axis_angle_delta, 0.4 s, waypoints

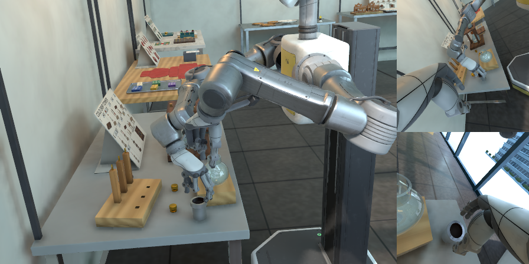R 480 293 93, 0 0 -100, -71 70 0, 71, tips 11 7 134, 26 95 136, 7 95 135, -11 44 71. L 443 519 314, 0 -1 -100, -45 89 0, 20, tips 14 -25 134, 16 -77 135, 7 -47 80, -11 -44 71. Base. Camera 456 1425 727, 1 -94 -35, -100 2 -7

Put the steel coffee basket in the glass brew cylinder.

right position: 0.0 -0.1 -2.4; rotation: 0.21 0.17 -0.96 0.1; gripper: 7.2; thumb: 0.0 0.0 0.0; index: 0.0 0.0 0.0; middle: 0.0 0.0 0.0; ring: 0.0 0.0 0.0
left position: 0.0 0.0 0.0; rotation: 1.00 -0.03 -0.06 0.1; gripper: 2.0; thumb: 0.0 0.0 0.0; index: 0.0 0.0 0.0; middle: 0.0 0.0 0.0; ring: 0.0 0.0 0.0
base: 0.0 0.0 0.0
